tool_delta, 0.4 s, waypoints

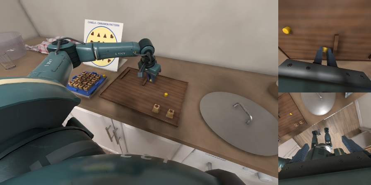R 288 -15 70, 0 100 0, 80 0 -60, 110. L 71 387 508, 20 95 24, -75 -1 66, 15. Base. Head 37 44. Camera 1346, 0 70 72, 100 0 0

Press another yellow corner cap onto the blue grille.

R500500500500500500500 L498491501511445517494
